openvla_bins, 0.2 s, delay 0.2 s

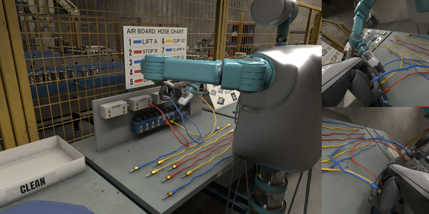R 122 50 1310, -11 91 40, -71 21 -67, 1, tips 18 35 106, 19 58 107, 6 44 63. L 32 -30 1197, -1 95 32, -72 22 -66, 1, tips 18 -36 106, 19 -58 107, 7 -45 63. Base. Camera 541, 0 -95 -30

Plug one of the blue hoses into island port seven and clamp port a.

128 144 134 128 128 128 0 128 128 128 128 128 128 128 128 128 129 139 133 128 128 128 0 128 128 128 128 128 128 128 128 128 128 128 128
